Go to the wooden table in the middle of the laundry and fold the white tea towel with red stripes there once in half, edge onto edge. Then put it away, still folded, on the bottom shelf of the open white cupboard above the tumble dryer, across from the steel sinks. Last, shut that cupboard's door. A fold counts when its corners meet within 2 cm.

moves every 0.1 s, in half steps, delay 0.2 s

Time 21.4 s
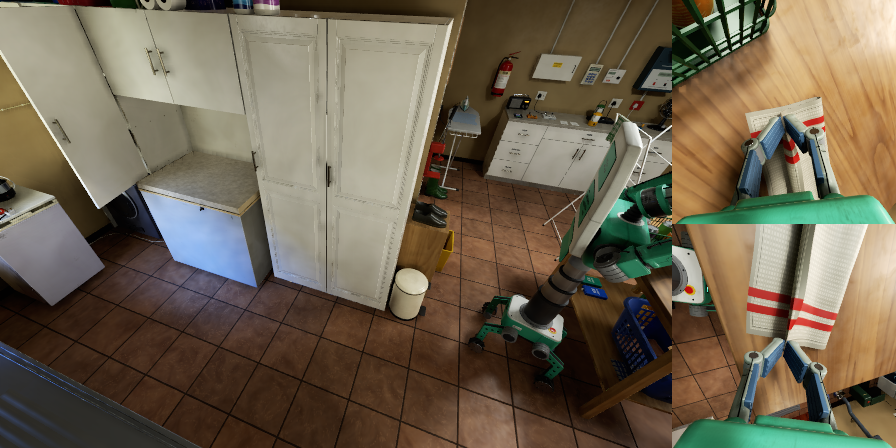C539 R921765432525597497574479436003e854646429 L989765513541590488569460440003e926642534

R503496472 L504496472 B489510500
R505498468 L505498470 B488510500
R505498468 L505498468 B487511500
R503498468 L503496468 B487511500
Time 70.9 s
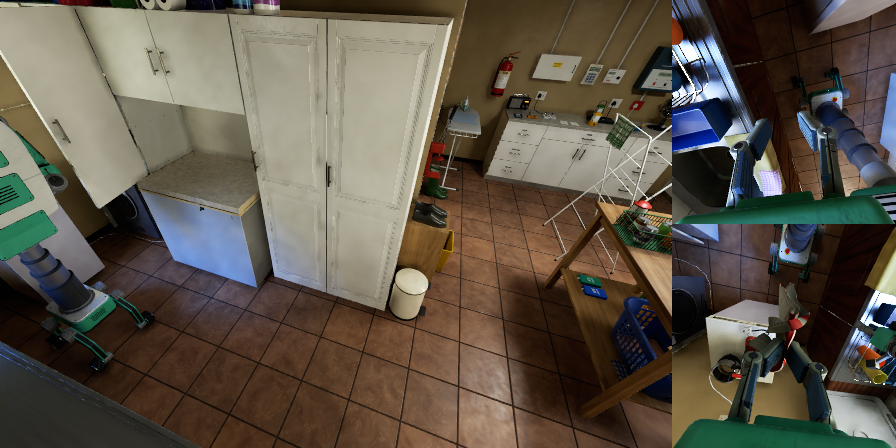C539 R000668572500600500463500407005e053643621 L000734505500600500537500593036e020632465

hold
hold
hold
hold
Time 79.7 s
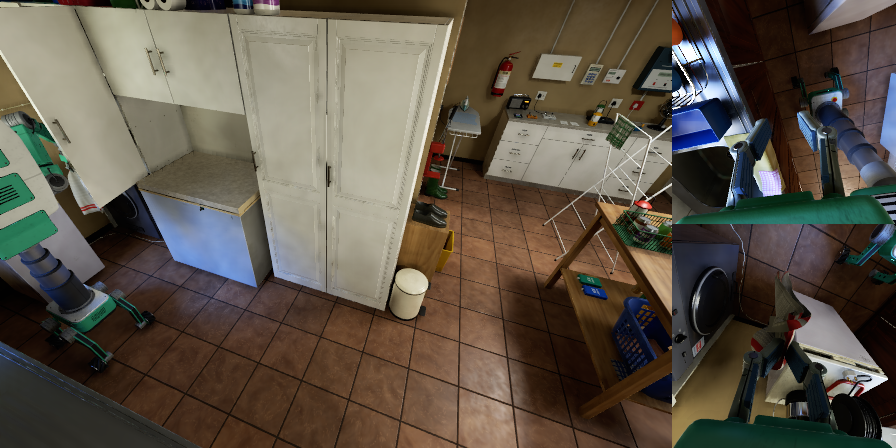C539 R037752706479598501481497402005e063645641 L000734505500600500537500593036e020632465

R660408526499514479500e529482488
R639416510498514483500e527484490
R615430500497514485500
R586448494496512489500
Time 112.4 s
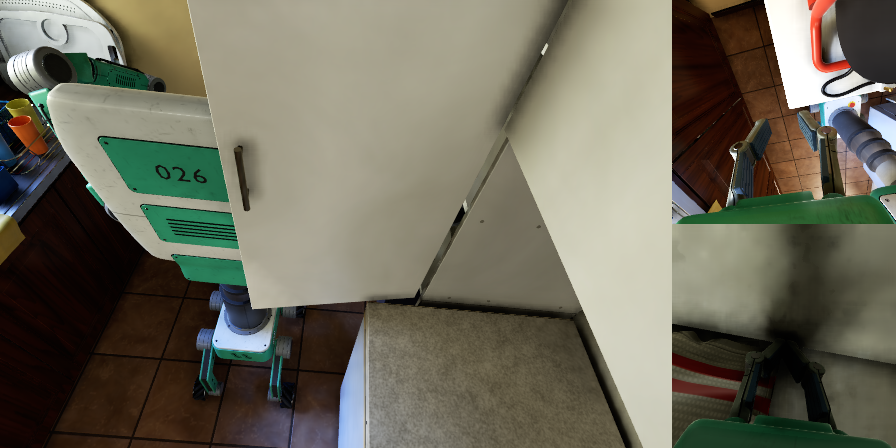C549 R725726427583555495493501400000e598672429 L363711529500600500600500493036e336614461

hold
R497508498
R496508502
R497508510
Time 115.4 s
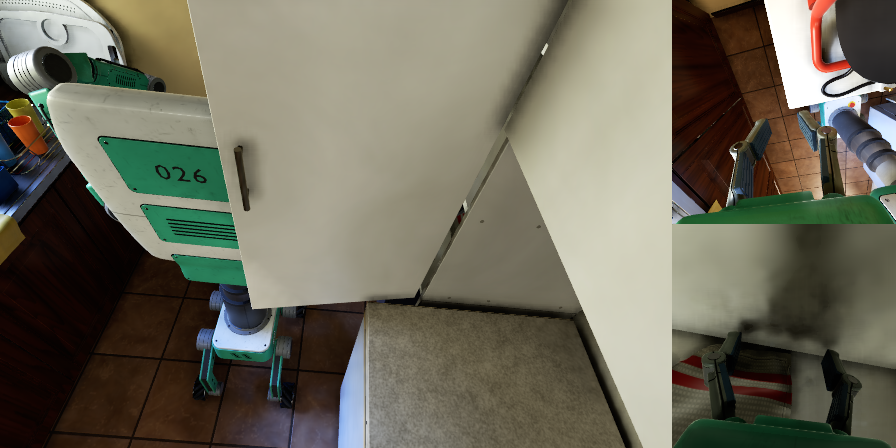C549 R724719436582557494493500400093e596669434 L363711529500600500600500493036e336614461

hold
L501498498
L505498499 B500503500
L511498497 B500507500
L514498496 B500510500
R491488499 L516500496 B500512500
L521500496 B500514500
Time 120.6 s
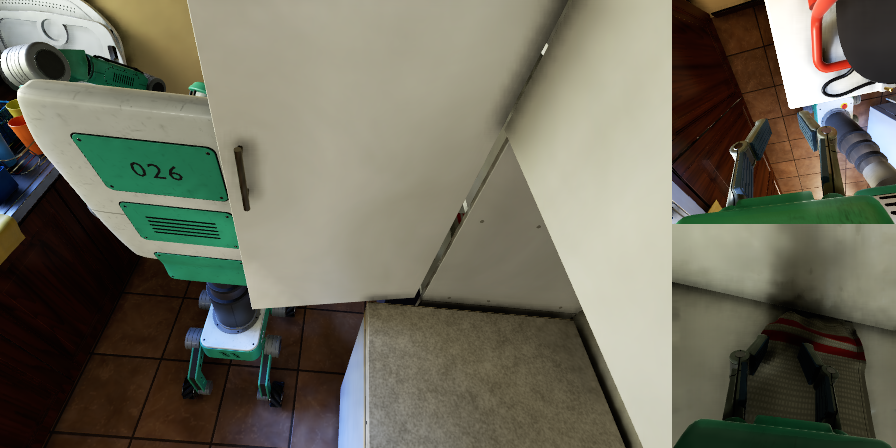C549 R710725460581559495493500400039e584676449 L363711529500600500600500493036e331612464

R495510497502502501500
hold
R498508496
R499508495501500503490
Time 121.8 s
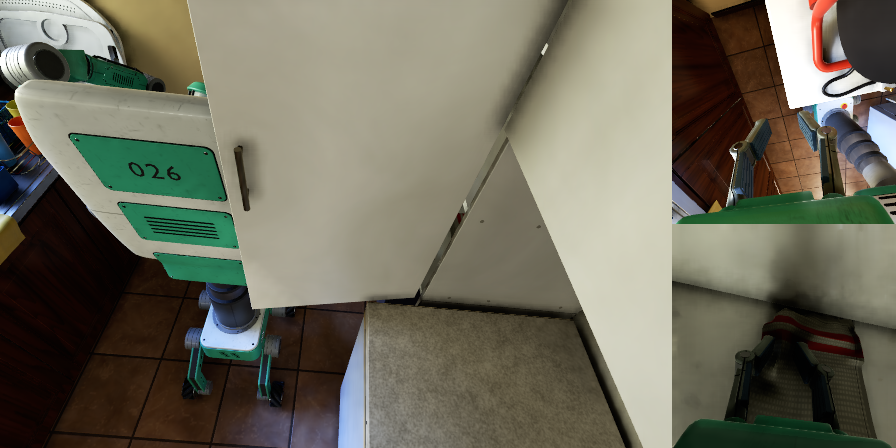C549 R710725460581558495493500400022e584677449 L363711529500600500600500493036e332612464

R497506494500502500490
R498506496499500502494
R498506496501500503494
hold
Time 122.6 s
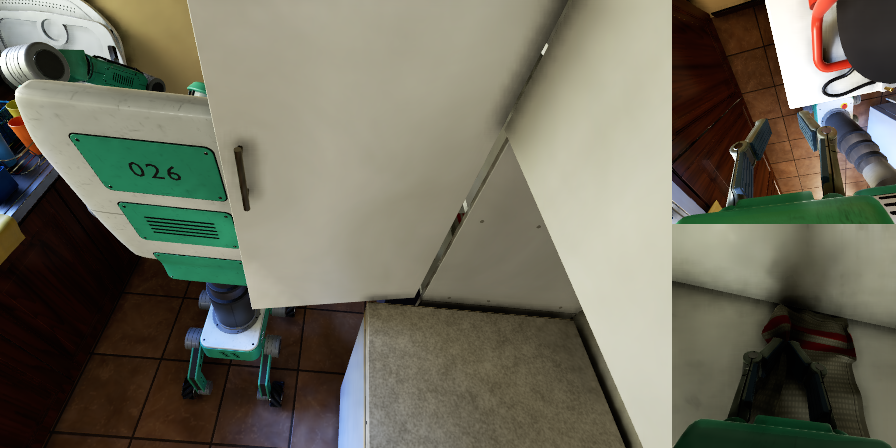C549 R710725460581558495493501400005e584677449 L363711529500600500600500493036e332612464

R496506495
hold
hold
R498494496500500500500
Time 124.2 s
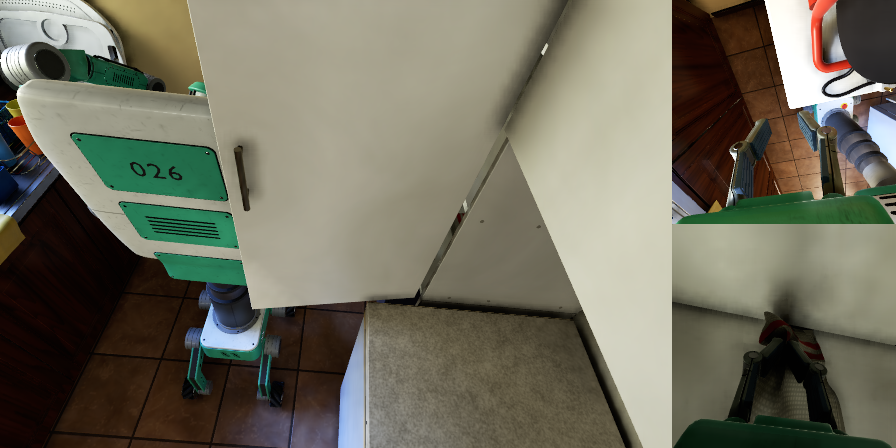C549 R707714459588548493492500400004e578664456 L363711529500600500600500493036e331612464

hold
R497492510
R497486521500498500500
R497480537
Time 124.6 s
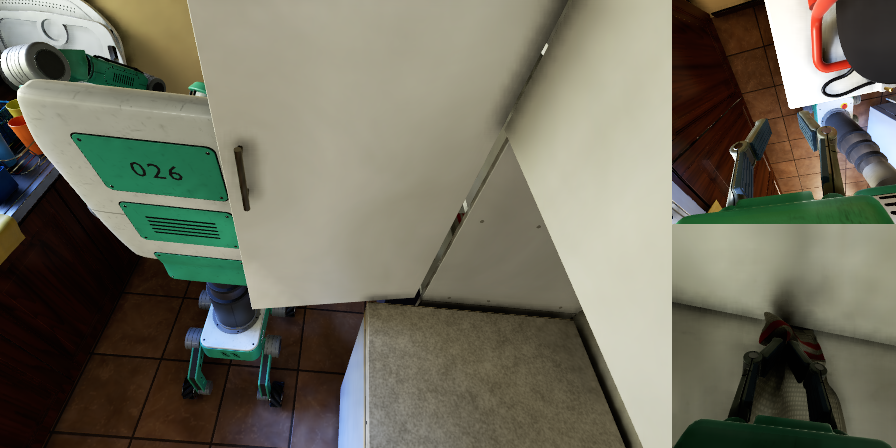C549 R707714460588548493492500400004e578664456 L363711529500600500600500493036e331612464

R495482541
R496500528501500503500
R496520507501498505500
R496530486502498508500
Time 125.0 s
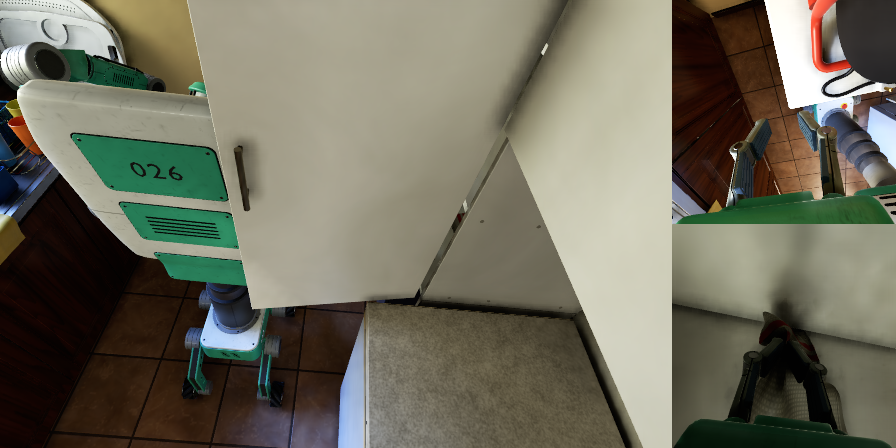C549 R707712467588548494493500400004e577665459 L363711529500600500600500493036e331612464

R495528476502500508500
R494524471501500510500
R494520471502500508500
R495516469500500507500
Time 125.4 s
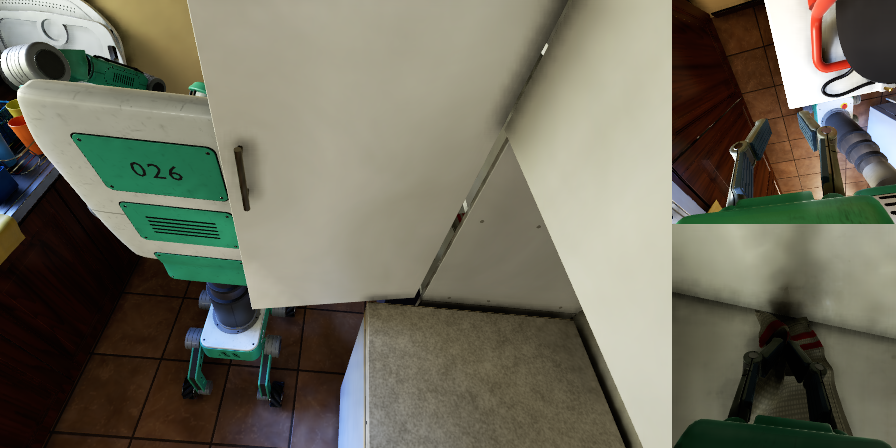C549 R707719465585553495493500400004e579667456 L363711529500600500600500493036e331612464

R495514469500500507500
R494510471500500507500
R494510471500500507500
R493506475500500504500
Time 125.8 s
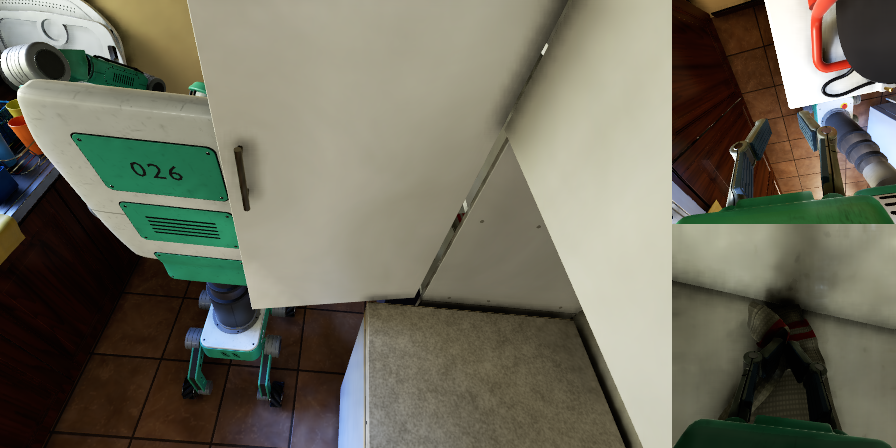C549 R706723459582558495494501400004e581667451 L363711529500600500600500493036e331612464

R495504481501500503500
R497500489
hold
hold
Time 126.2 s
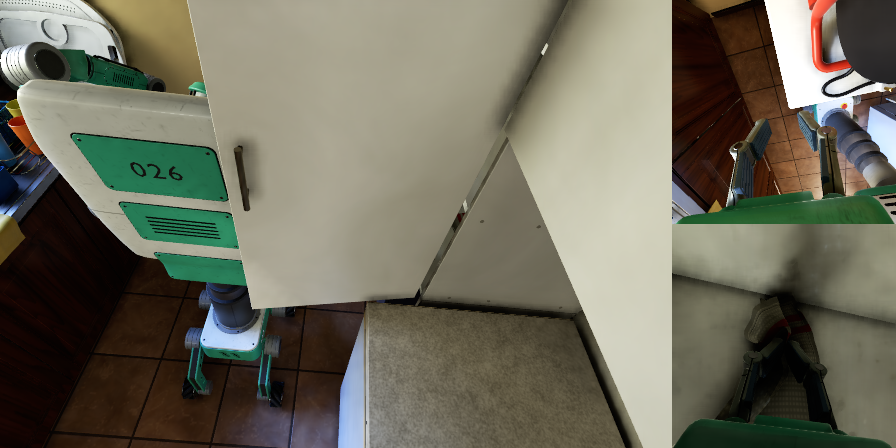C549 R706725455580560496494501400004e582667447 L363711529500600500600500493036e331612464

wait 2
R496492502
R495488509499502497500
R495482518499502495500
R494480522499500495500
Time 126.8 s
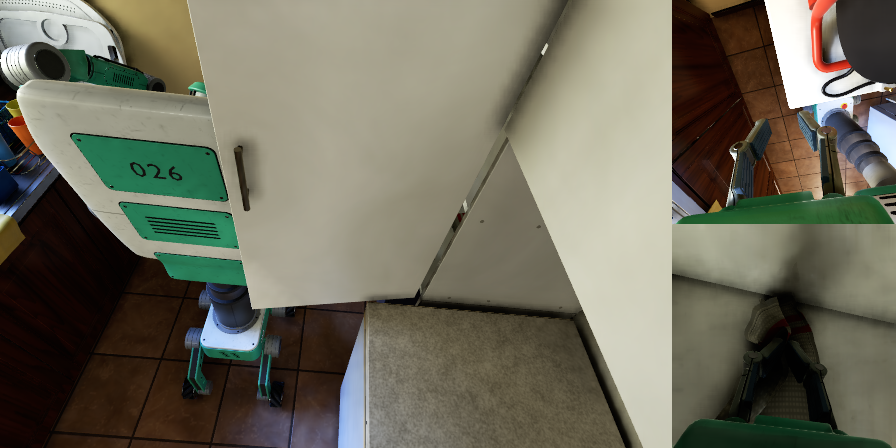C549 R706724455580560495494501400004e582667447 L363711529500600500600500493036e331612464

R493482528
R492490530499500497500
R491494532
R491496532499500497500
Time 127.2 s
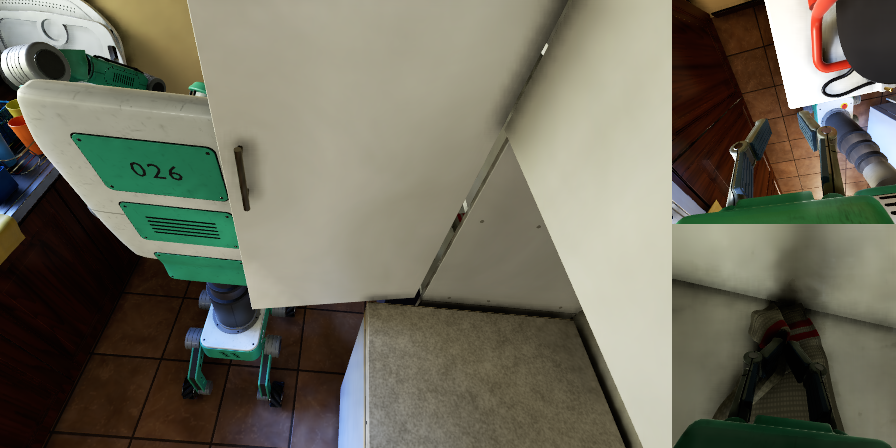C549 R705722460581558494493500400004e580666451 L363711529500600500600500493036e331612464

R493498528
R492502526
R493504524501500503500
R494506519
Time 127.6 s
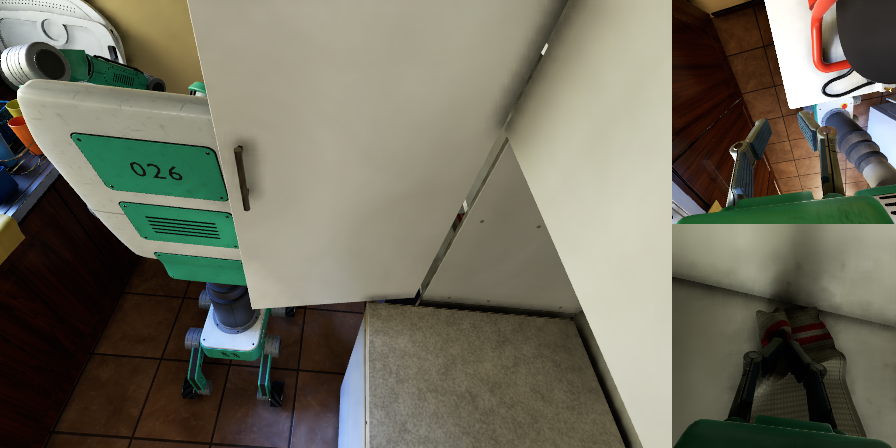C549 R704722467582556494493499400004e579667457 L363711529500600500600500493036e331612464

R495508509502500504500
R497508501502500504500
R497502498501500503500
hold
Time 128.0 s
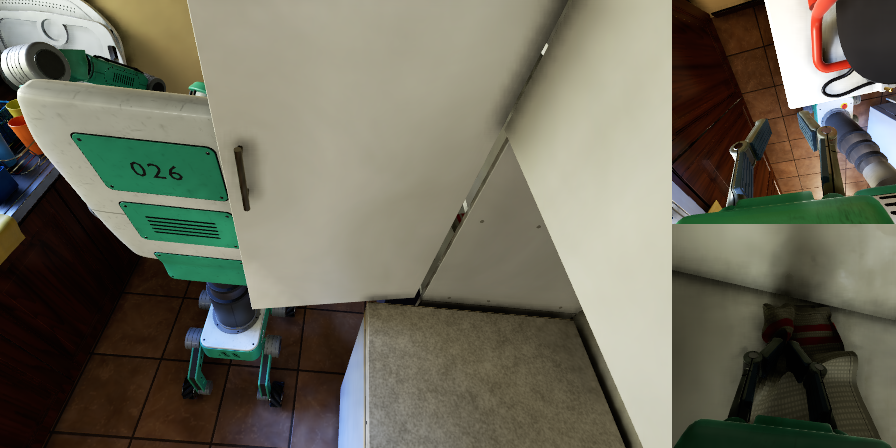C549 R704724471581558494493500400004e579669458 L363711529500600500600500493036e331612464

hold
hold
R498488496499500497500
R496476495500500496500
R496466495501500494500
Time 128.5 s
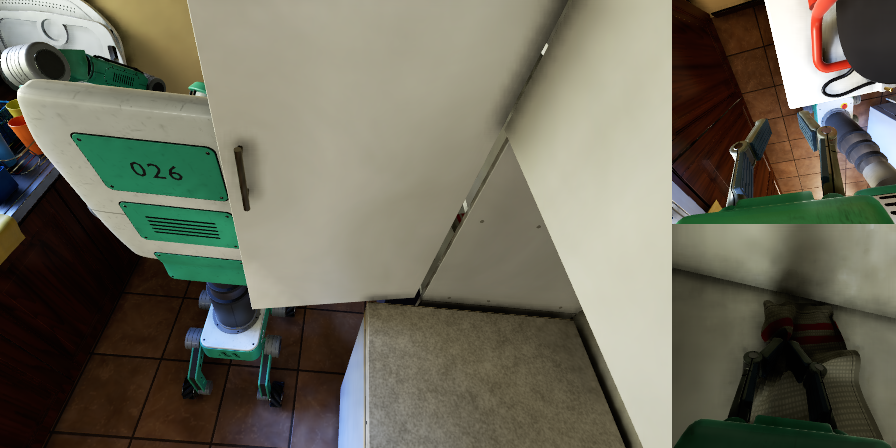C549 R704725471581559494493500400004e579670458 L363711529500600500600500493036e331612464

R495462493500500493500
R498478480
R499494469500500500500
R499506465
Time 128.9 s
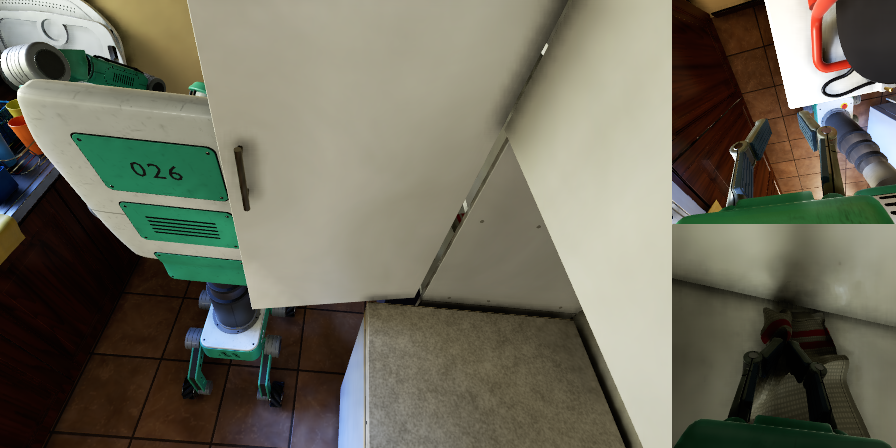C549 R704720470583556494493500400004e578666458 L363711529500600500600500493036e331612464

R498510464501500503500
R497510466500500504500
R497510468500500504500
R498510471500500504500
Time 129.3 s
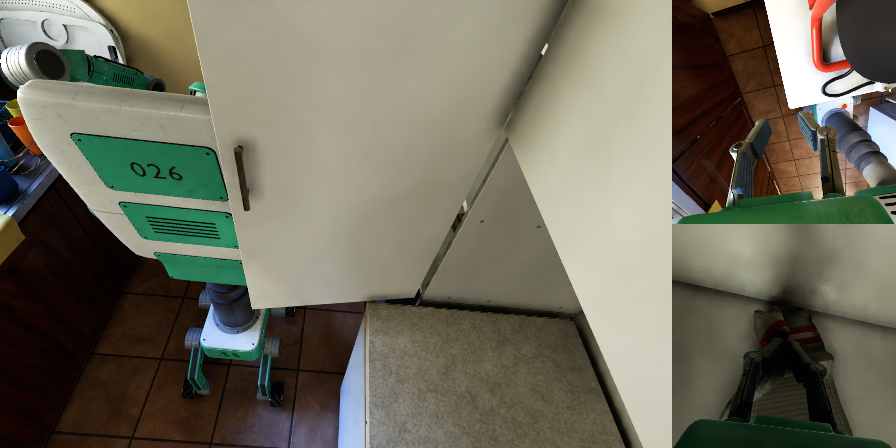C549 R704721464582556494493500400004e579665455 L363711529500600500600500493036e331612464

R497510473500500504500
R497506477501500503500
R497502482501500503500
R497500489
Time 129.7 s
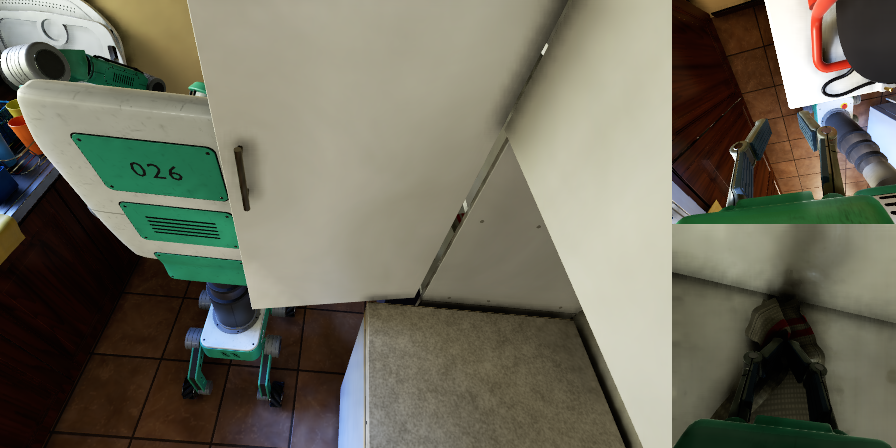C549 R704724458580559494493500400004e580665450 L363711529500600500600500493036e331612464

R497498494
hold
hold
R498496492500500500510
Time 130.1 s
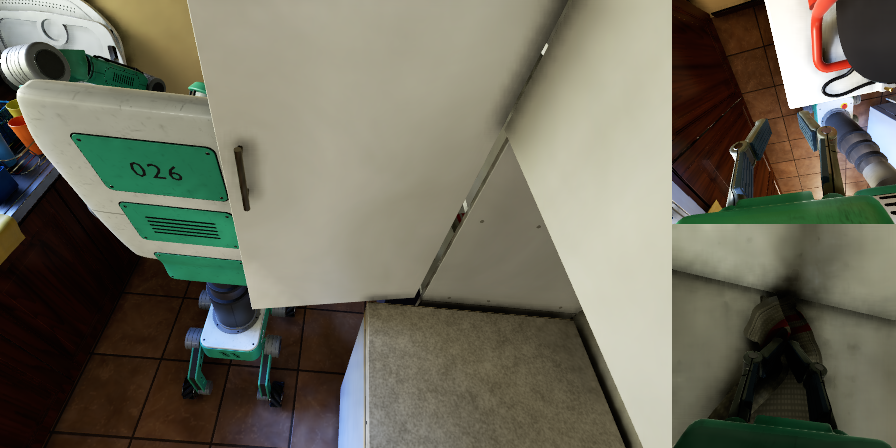C549 R704725456580560495493500400004e581665448 L363711529500600500600500493036e331612464

R498496487500500500521
R498496483
R497496485
R497494489
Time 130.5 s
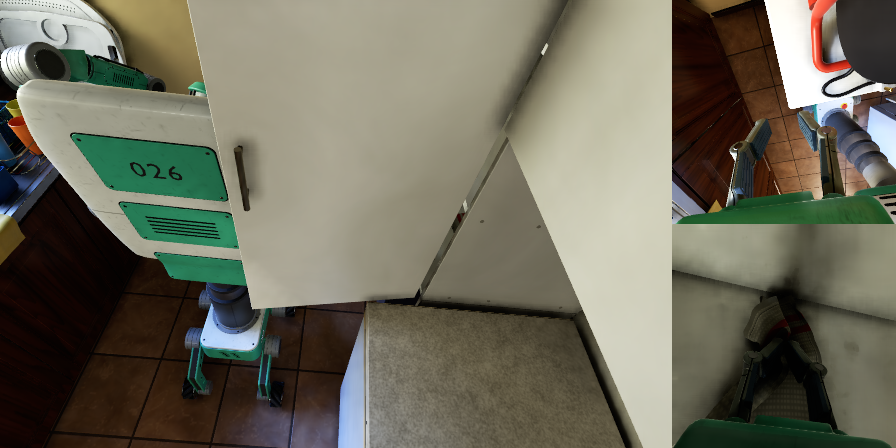C549 R704725454580560495493500400004e581665447 L363711529500600500600500493036e331612464

R499488495
R504474498
R506462497e505508499
R510454494501500498500
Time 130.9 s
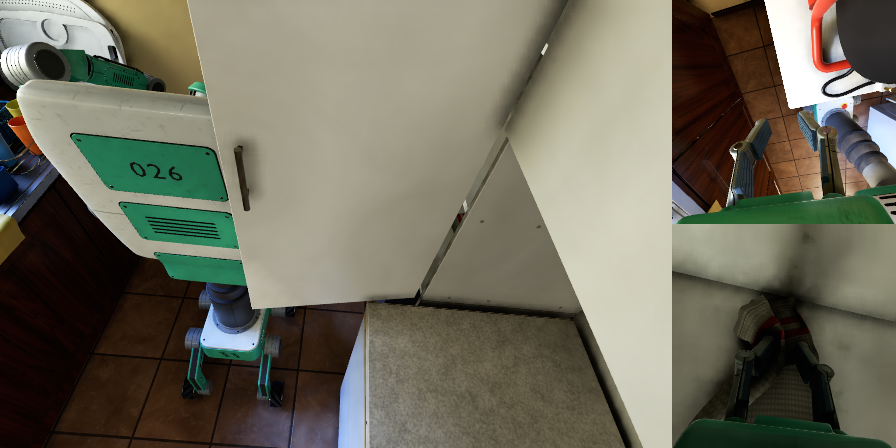C549 R704724453580560495493500400026e581664446 L363711529500600500600500493036e331612464

R514452492500500496500
R516462488500500496500
R514472487500500496500
R508486491
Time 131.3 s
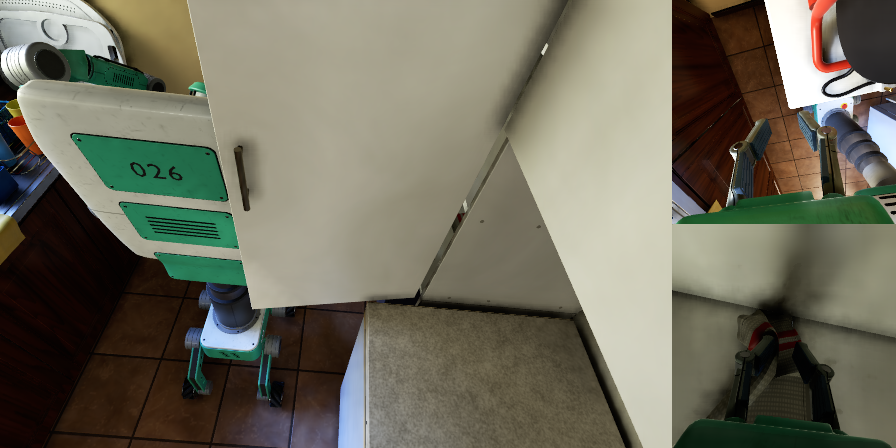C549 R708715452581559495493500400026e581664444 L363711529500600500600500493036e331612464

hold
hold
R496494500
hold
hold
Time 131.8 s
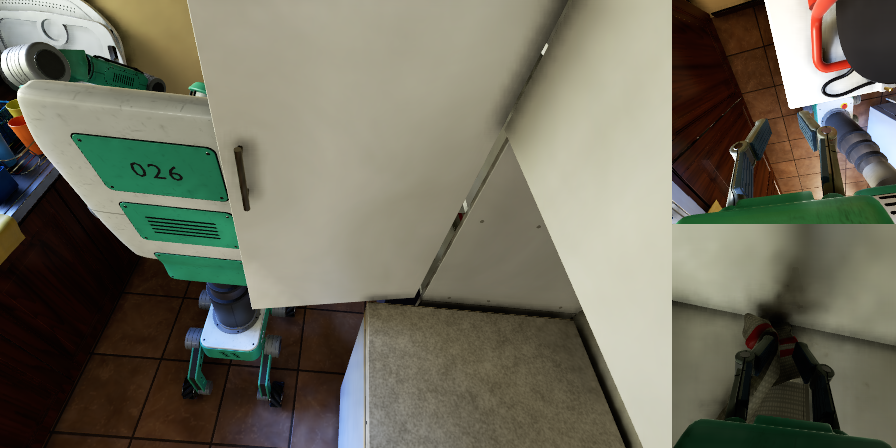C549 R710713451581558495493500400026e582666443 L363711529500600500600500493036e331612464

hold
R498496499
hold
hold
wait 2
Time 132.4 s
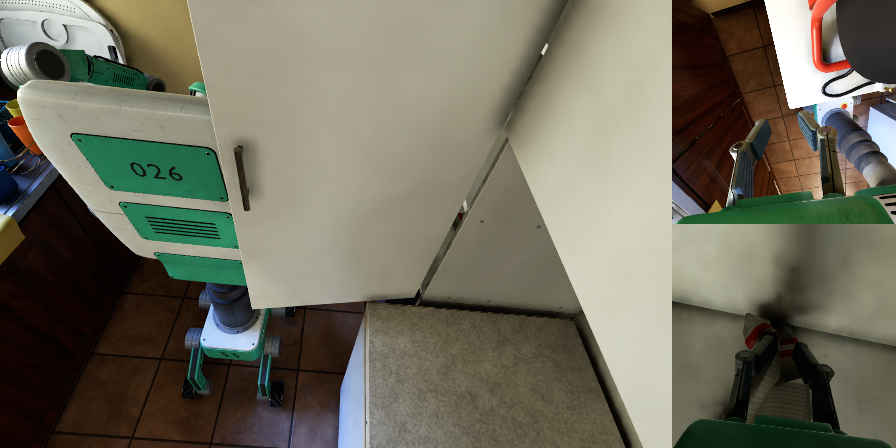C549 R710713451581558495493500400026e582666443 L363711529500600500600500493036e331612464

B500509500
B500523500
R489490499 B500536499
B500538499
R480476502499500497500 B500529499
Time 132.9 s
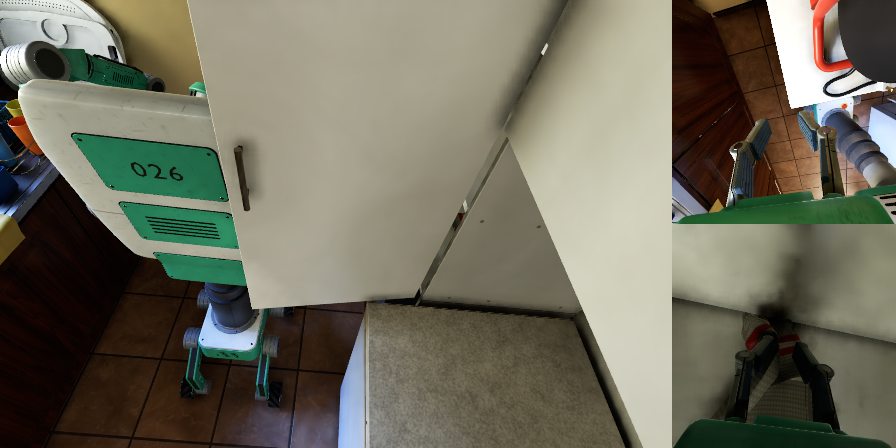C549 R708716451581559495493500400026e578666443 L362710529499600500600501493036e327612464

R491496499
hold
hold
hold
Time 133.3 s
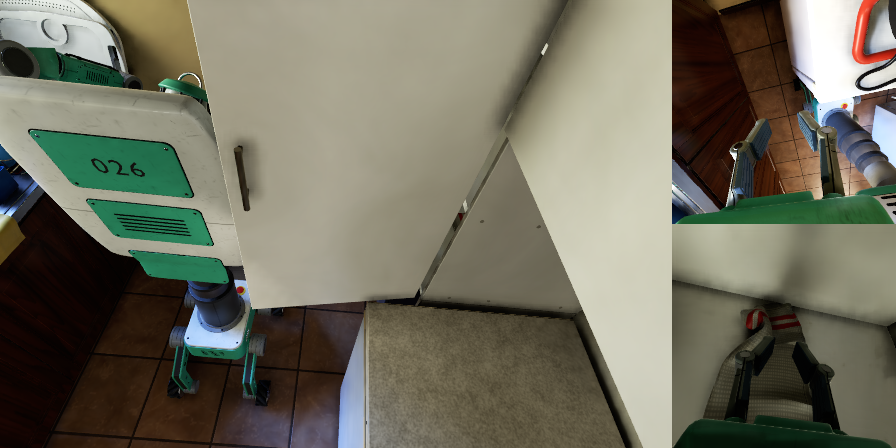C549 R691709452582556494493500400026e566665444 L344712531502600500600498493036e315612465

hold
hold
hold
hold
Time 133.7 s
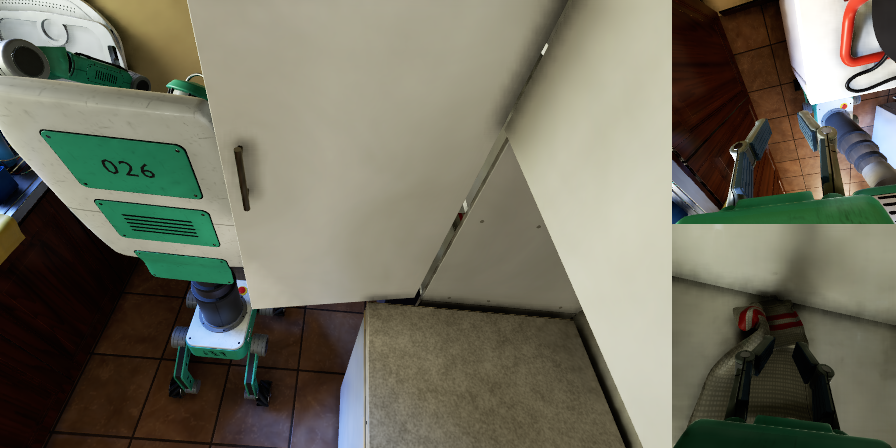C549 R697715451581558494493500400026e569668443 L351711530499600500600501493036e318612465

hold
hold
R499498497 B500500500
B500505500
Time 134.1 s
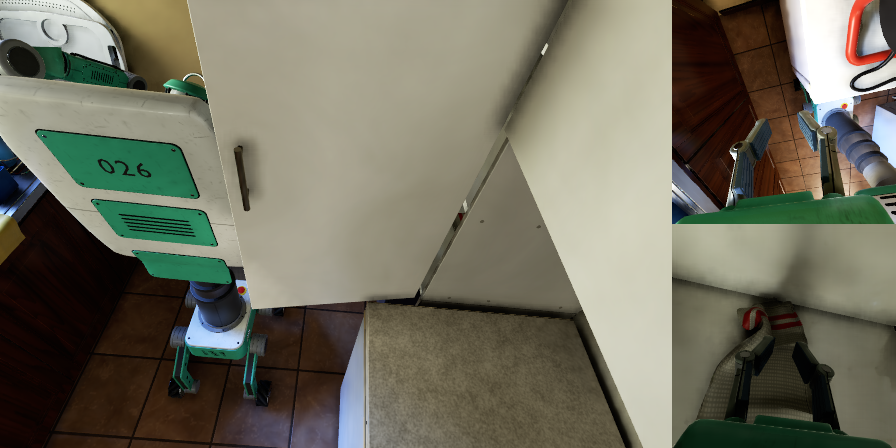C549 R694713451582558494493500400026e567666444 L348711530500600500600500493036e316612465

L497498498 B500517500
B499533500
B499547501
R477474500 B498557501
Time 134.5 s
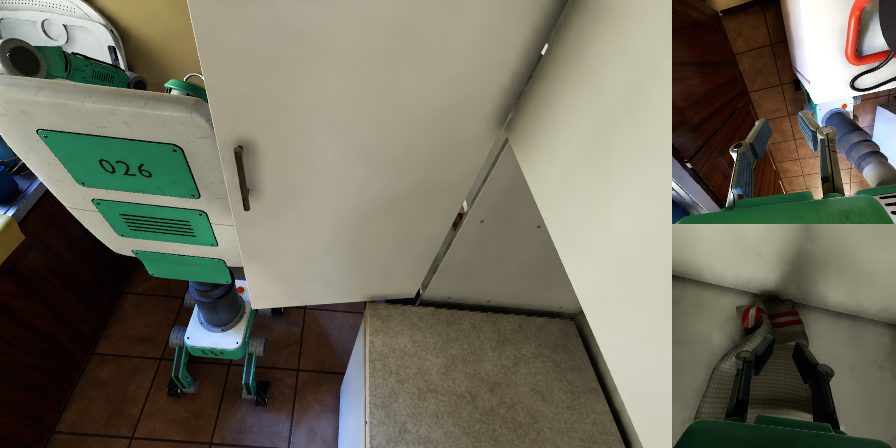C549 R694715451581558494493500400026e565666444 L347711530499600500600501493036e314612465

B498561500
R486492501 B498559500
R496506500 B499553501
B499543501
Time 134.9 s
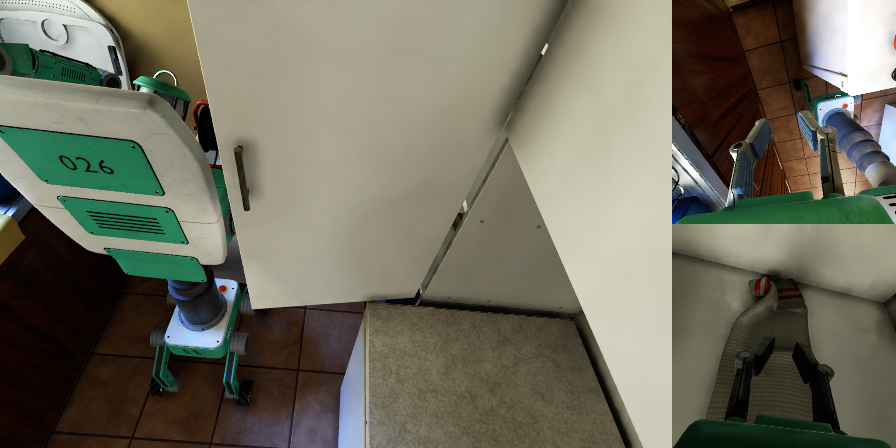C549 R670712452582557494493500400026e541662446 L323711531500600500600500493036e290613466

B499530500
R512514495 B500515500
hold
hold
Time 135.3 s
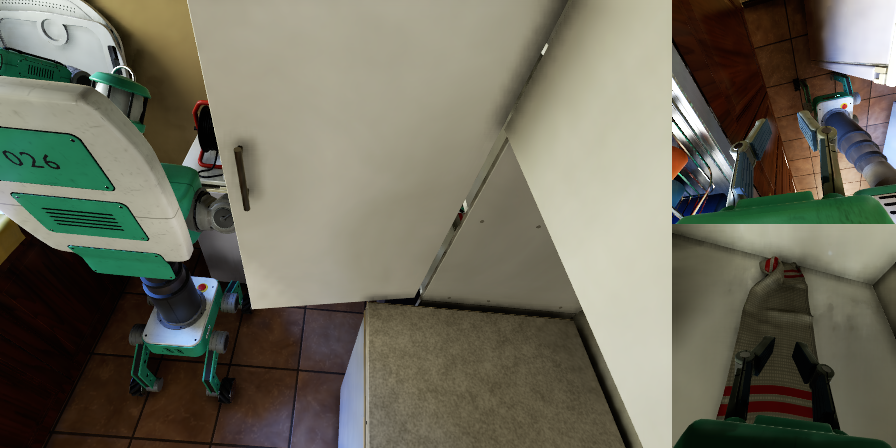C549 R650711454582557494493500400026e524666446 L304712532501600500600499493036e274612467

R508508498
hold
hold
hold
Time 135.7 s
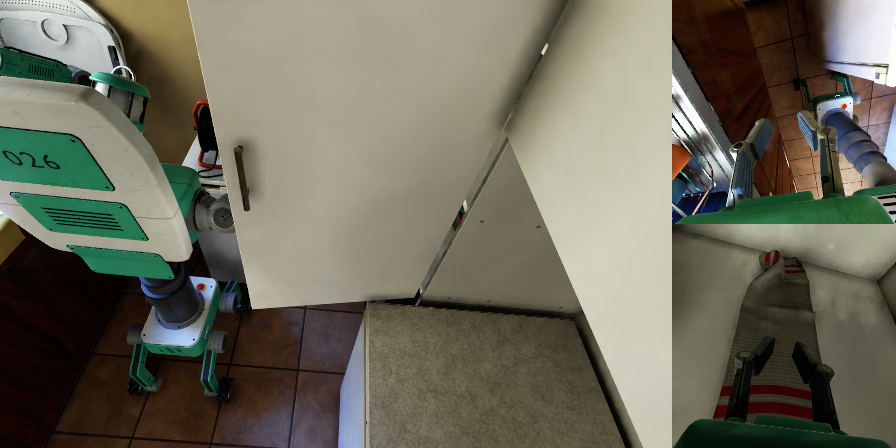C549 R651714454581558494493500400026e524668446 L305711532500600500600500493036e273612467

hold
hold
hold
hold
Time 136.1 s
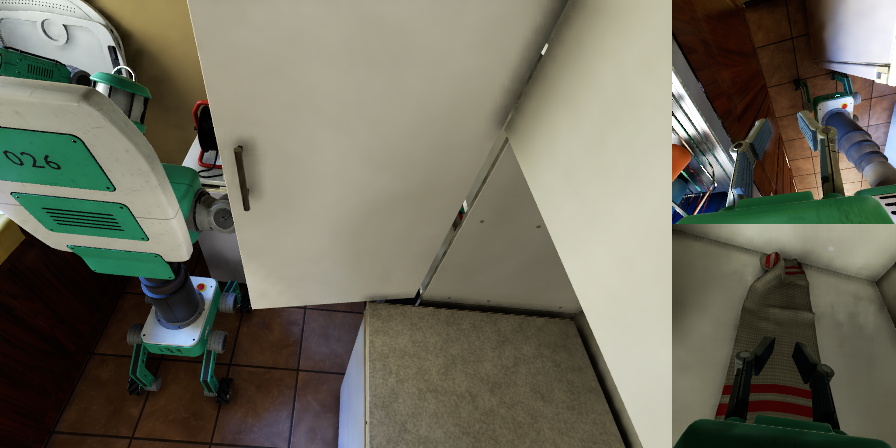C549 R650713454582558494493500400026e523666446 L304711532500600500600500493036e272612467

R480500498501500505511
R460504498502500513528
R441506498501500519500
R430510497500500523540
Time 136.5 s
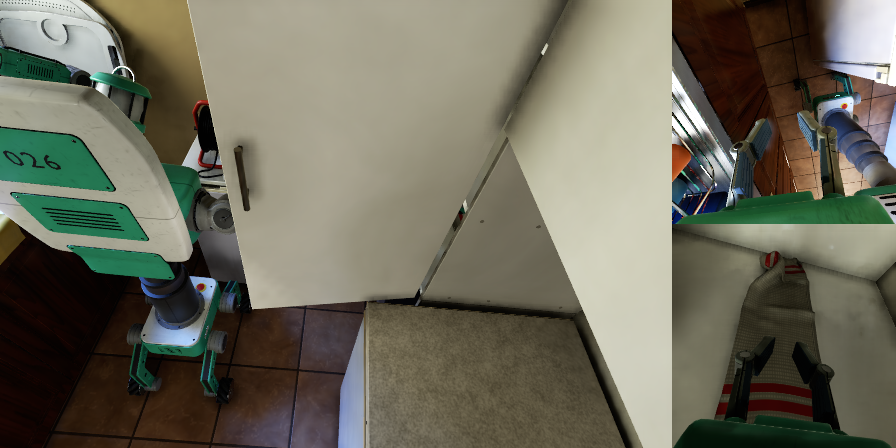C549 R650714454581559495493500400026e523665446 L304711532500600500600500493036e272612467

R428512498501500526540
R429514499503500527528
R441512498503500523500
R454508499502500517500
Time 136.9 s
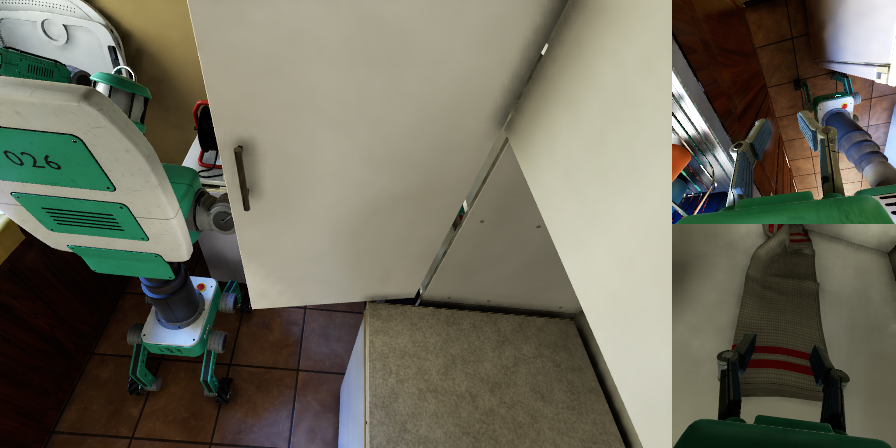C549 R637716454571570495493500400071e517653445 L304711532500600500600500493036e272612467

R473504498500502512500
R488500498
hold
hold
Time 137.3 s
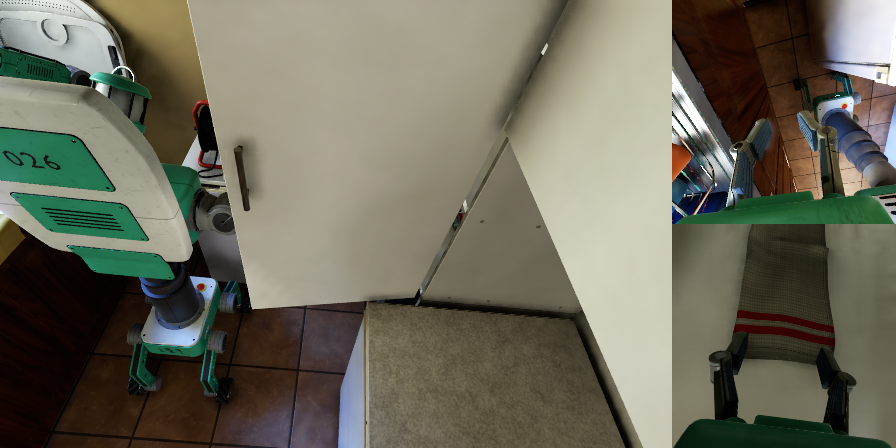C549 R628719454562578496493500400081e514647443 L304711532500600500600500493036e272612467

R506508497
R514520496501498498500
R519528495
R518524497
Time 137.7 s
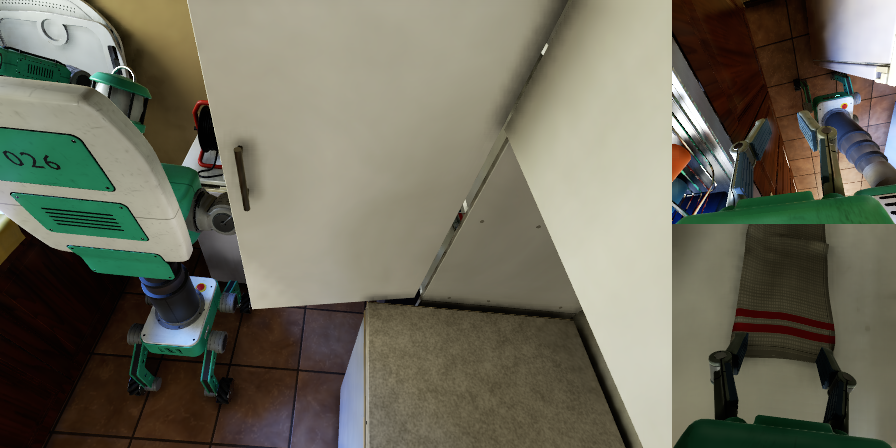C549 R628719454561579495493500400081e515648443 L304711532500600500600500493036e272612467

R508512498500500500500
R501500498
hold
hold
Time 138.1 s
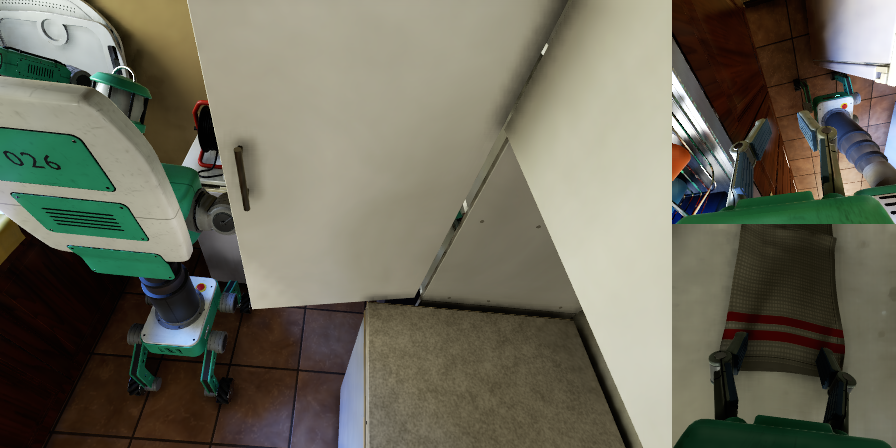C549 R632725453561579496493500400081e518654443 L304711532500600500600500493036e272612467

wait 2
R497500498
R497506498
R498510499
R498510499
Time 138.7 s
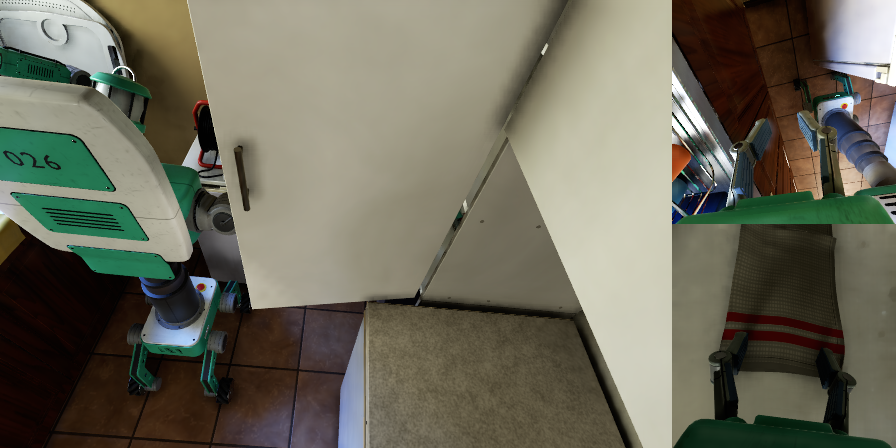C549 R632725453562579496493500400081e518654443 L304711532500600500600500493036e272612467

R498512499
hold
R499510497
hold
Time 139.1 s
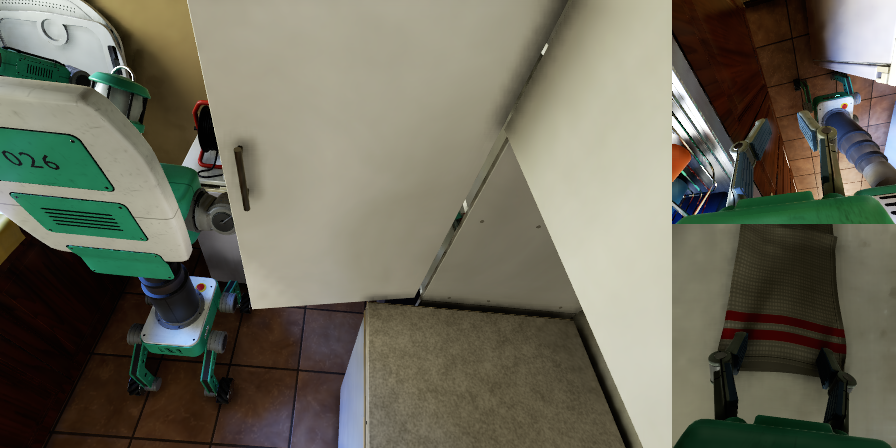C549 R632726453562578496494499400082e519655443 L304711532500600500600500493036e272612467

R494510499
R487508499
R477508500
R466508499
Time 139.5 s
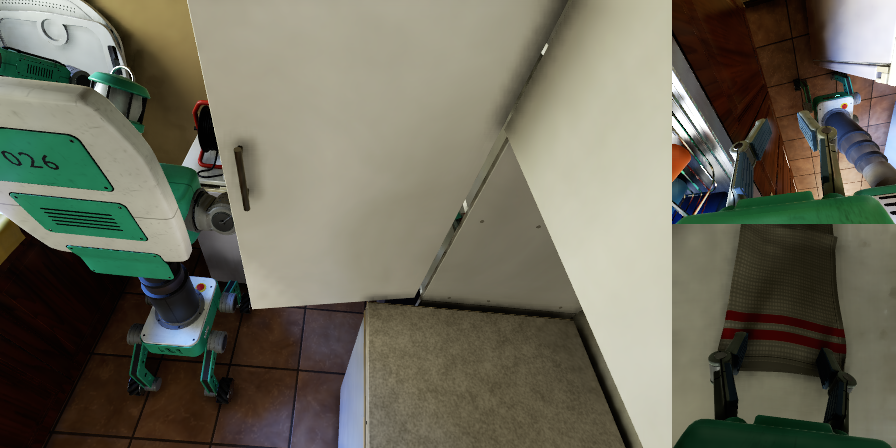C549 R631726453562578496494499400082e519655443 L304711532500600500600500493036e273612467

R459508499
R454508499
R453506501
R452506500
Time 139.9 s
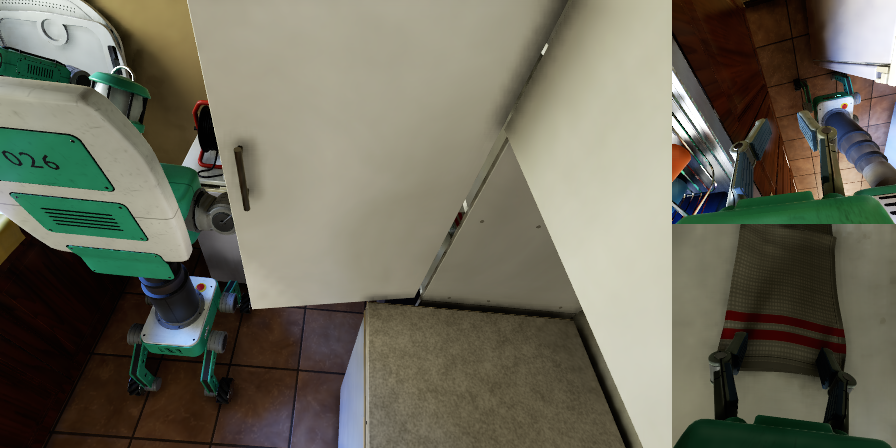C549 R625726454562578496494499400082e515649444 L304711532500600500600500493036e273612467

R451506502
R451506502
R453506501
R456506500
